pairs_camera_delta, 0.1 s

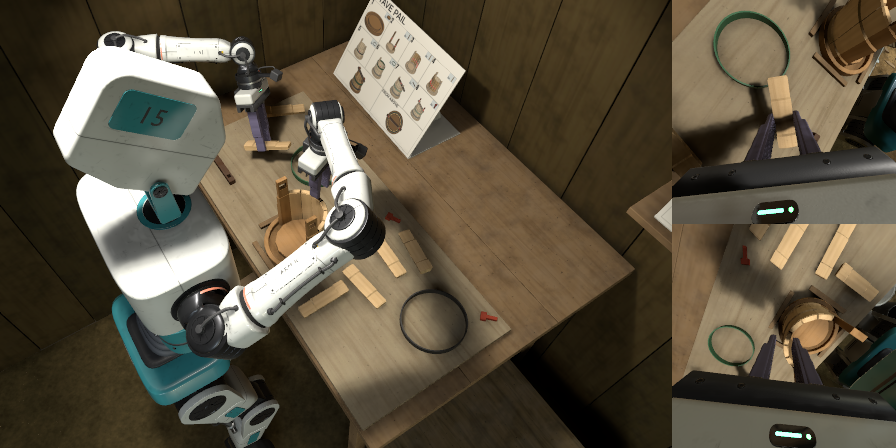R -39 -88 1401, -7 50 86, -55 70 -46, 30. L -200 -224 1607, 14 83 53, -24 55 -80, 32. Base. Camera 1299, 0 -56 -83

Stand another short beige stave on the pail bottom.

R: position x=+7 y=-6 z=-2 rotation rx=+3.0 ry=-6.1 rz=-5.5 | L: position x=+26 y=+18 z=-20 rotation rx=-4.5 ry=+7.9 rz=+1.9 grip=-32 | base forward=+0 left=+0 turn_left=+0.0
